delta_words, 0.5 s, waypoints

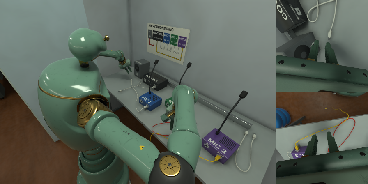R 169 508 368, 0 100 0, -68 0 74, 27. L -96 579 1108, 39 89 21, -92 39 5, 19. Base. Camera 1507, -1 60 80, 100 2 0

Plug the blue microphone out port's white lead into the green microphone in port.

R right 0 L down 80 away 25 tipnear 3 ccw 8 tipright 5 B500500500
